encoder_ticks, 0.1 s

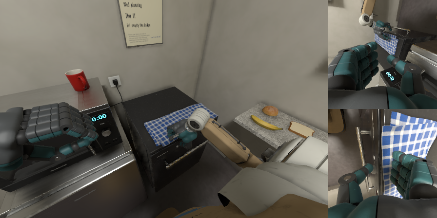R joints -6 36 130 32 -95 21, 409 -349 26, 39 0 -92, 92 0 39, 55, tips 0 -42 180, 43 39 184, 14 39 184, -14 39 184, -43 39 184. L joints 33 34 132 94 -91 -12, 391 48 340, 8 -85 -52, -10 51 -86, 26, tips 0 27 180, 43 -24 183, 14 -24 183, -14 -24 183, -43 -24 183. Torso joints 545. Head -31 39. Camera 94 -46 604, 66 -40 -63, -52 -85 0
1985,2457,3531,2408,967,2285,55,0,-42,180,43,39,184,14,39,184,-14,39,184,-43,39,184,2418,2431,3550,3112,1014,1914,26,0,27,180,43,-24,183,14,-24,183,-14,-24,183,-43,-24,183,545,1690,2492

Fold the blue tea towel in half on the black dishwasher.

1981,2449,3529,2400,970,2278,55,0,-42,181,43,39,184,14,39,184,-14,39,184,-43,39,184,2418,2431,3550,3112,1014,1914,26,0,28,180,43,-24,183,14,-25,183,-14,-25,183,-43,-24,183,545,1691,2492
